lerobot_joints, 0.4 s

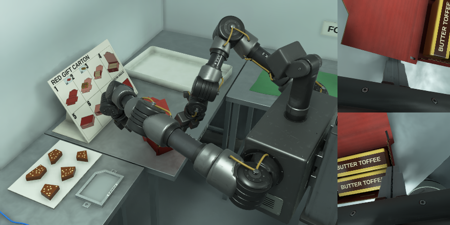R joints 122 -3 -118 117 -68 -1 50, 489 -64 51, 40 -15 -91, -41 -91 -3, 1. L joints 100 -1 -126 40 -51 62 36, 656 31 31, -21 -48 -85, -92 40 -1, 0. Torso joints 623. Base. Camera -154 959 1023, 46 -66 -59, -82 -57 -1
{"right_j1.pos": 122.1, "right_j2.pos": -3.3, "right_j3.pos": -118.0, "right_j4.pos": 116.9, "right_j5.pos": -68.3, "right_j6.pos": -0.8, "right_j7.pos": 50.0, "right_grip.pos": 1, "left_j1.pos": 100.1, "left_j2.pos": -1.0, "left_j3.pos": -125.6, "left_j4.pos": 40.2, "left_j5.pos": -51.4, "left_j6.pos": 61.9, "left_j7.pos": 36.0, "left_grip.pos": 0, "t1.pos": 622.6, "forward.pos": 0.0, "left.pos": 0.0, "turn_left.pos": 0.0}

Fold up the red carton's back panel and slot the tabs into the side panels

{"right_j1.pos": 121.7, "right_j2.pos": -3.5, "right_j3.pos": -118.3, "right_j4.pos": 116.8, "right_j5.pos": -68.2, "right_j6.pos": -1.5, "right_j7.pos": 49.9, "right_grip.pos": 0, "left_j1.pos": 101.7, "left_j2.pos": 5.1, "left_j3.pos": -117.8, "left_j4.pos": 51.5, "left_j5.pos": -55.7, "left_j6.pos": 53.6, "left_j7.pos": 36.2, "left_grip.pos": 0, "t1.pos": 622.2, "forward.pos": -0.1, "left.pos": 0.0, "turn_left.pos": 0.0}
